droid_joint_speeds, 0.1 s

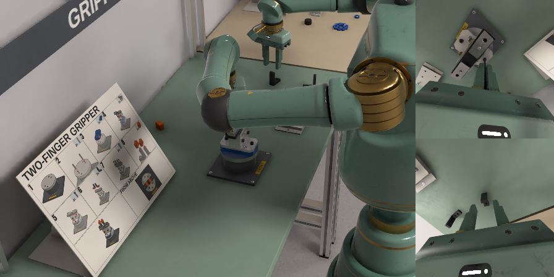R joints 53 58 -53 82 -144 106 89, 480 -437 932, 0 -1 -100, 96 -27 0, 36. L joints 83 12 -88 86 113 -107 -135, 464 12 993, 0 0 -100, 88 47 -1, 4. Torso joints 396. Base. Camera -87 1283 1923, 35 -74 -58, -92 -39 -6

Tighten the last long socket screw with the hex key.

[0.00, -0.01, 0.00, -0.02, 0.00, 0.00, -0.01, 0.67, 0.10, -0.01, -0.07, -0.05, 0.10, 0.07, 0.62, 1.00, 0.000, 0.000, 0.000, 0.00]
